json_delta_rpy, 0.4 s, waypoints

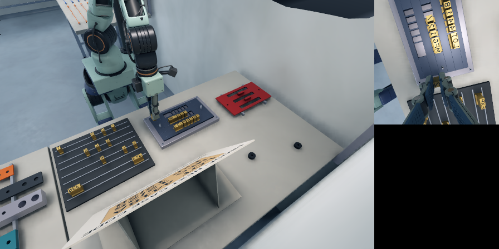R 426 35 90, 0 -1 -100, 100 0 0, 13. Base. Camera 920 -140 618, -54 36 -76, 54 84 1

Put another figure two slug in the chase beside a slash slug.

{"arm": {"position": {"x": 13.4, "y": 102.1, "z": -1.1}, "rotation": {"roll": 0.4, "pitch": -0.2, "yaw": 0.0}, "grip": 0.08}}
